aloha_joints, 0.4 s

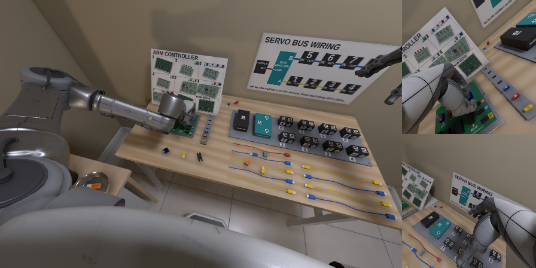R joints 56 94 -43 97 -71 59 -166, 584 -367 389, -5 29 -95, 99 17 0, 104, tips 9 -10 133, 25 112 135, 6 113 135, -11 113 131. L joints 60 62 -92 123 18 -62 95, 591 192 73, 4 0 -100, -99 10 -4, 15, tips 15 -29 134, 16 -74 136, 7 -46 77, -11 -43 70. Torso joints 754. Base. Head 14 54. Camera 126 17 642, 56 14 -82, 25 -97 0
[1.044, 1.075, -1.606, 2.143, 0.311, -1.083, 1.650, 0.14, 0.015, -0.029, 0.134, 0.016, -0.074, 0.136, 0.007, -0.046, 0.077, -0.011, -0.043, 0.070, 0.969, 1.638, -0.756, 1.694, -1.234, 1.024, -2.902, 1.00, 0.009, -0.010, 0.133, 0.025, 0.112, 0.135, 0.006, 0.113, 0.135, -0.011, 0.113, 0.131, 0.754, 0.000, 0.000, 0.000, 0.250, 0.950]

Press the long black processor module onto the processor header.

[1.036, 1.119, -1.668, 2.226, 0.240, -0.901, 1.463, 0.15, 0.015, -0.029, 0.134, 0.016, -0.073, 0.136, 0.006, -0.046, 0.079, -0.011, -0.043, 0.070, 0.970, 1.637, -0.756, 1.694, -1.235, 1.025, -2.901, 1.00, 0.009, -0.010, 0.133, 0.025, 0.112, 0.135, 0.007, 0.113, 0.135, -0.011, 0.113, 0.131, 0.753, 0.000, 0.000, 0.000, 0.252, 0.949]
